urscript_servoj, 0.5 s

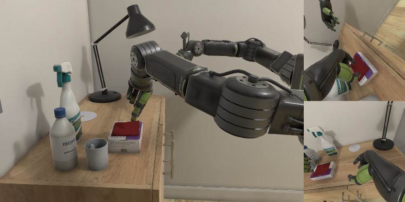R joints 127 81 -121 106 98 -37 61, 528 -323 154, 25 70 -67, 94 -35 -2, 25, tips 15 19 124, 15 75 125, 7 43 74, -10 40 66, -22 40 59. L joints 97 11 -83 64 -77 65 128, 583 -56 113, 35 5 -94, 12 99 9, 17, tips 15 -24 125, 15 -69 125, 6 -43 74, -10 -40 66, -21 -39 60. Torso joints 212. Camera 484 678 405, 6 -95 -32, -100 -7 0
servoj([2.2114, 1.4065, -2.1048, 1.8418, 1.7178, -0.6414, 1.0583]) # right
rq_move(189) # right
set_thumb([0.015, 0.019, 0.124]) # right
set_index([0.015, 0.075, 0.125]) # right
set_middle([0.007, 0.043, 0.074]) # right
set_ring([-0.010, 0.040, 0.066]) # right
set_little([-0.022, 0.040, 0.059]) # right
servoj([1.6863, 0.1857, -1.4504, 1.1104, -1.3461, 1.1336, 2.2300]) # left
rq_move(210) # left
set_thumb([0.015, -0.024, 0.125]) # left
set_index([0.015, -0.069, 0.125]) # left
set_middle([0.006, -0.043, 0.074]) # left
set_ring([-0.010, -0.040, 0.066]) # left
set_little([-0.021, -0.039, 0.060]) # left
set_torso([0.212])

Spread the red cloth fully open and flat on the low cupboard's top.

set_little([-0.021, 0.040, 0.059]) # right
servoj([1.6777, 0.1700, -1.4502, 1.0709, -1.3228, 1.1109, 2.4306]) # left
set_thumb([0.015, -0.024, 0.124]) # left
set_middle([0.006, -0.043, 0.075]) # left
